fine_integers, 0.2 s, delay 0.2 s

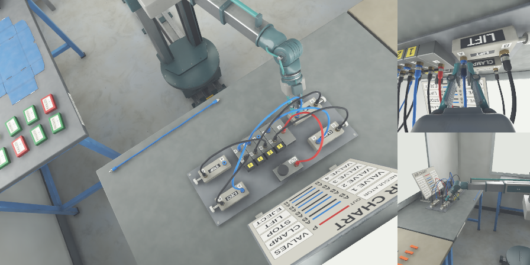R 910 115 78, 58 -16 -80, 26 97 0, 12. Base. Camera 1158 -243 1066, -36 1 -93, 51 84 -19
91030,11541,7843,3246,24730,-1122,1162,0,0,0

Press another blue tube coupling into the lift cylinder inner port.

91243,11510,6295,3246,24763,-1130,0,11,0,-2
